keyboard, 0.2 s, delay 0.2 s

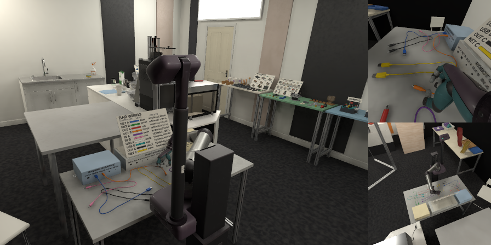R -101 866 1421, 15 88 -45, -95 0 -31, 10, tips 17 29 106, 17 65 108, 6 43 74, -10 41 66, -22 39 60. Base. Camera 901, 1 34 94, 100 -4 0

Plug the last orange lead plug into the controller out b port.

> d3 f16 s7
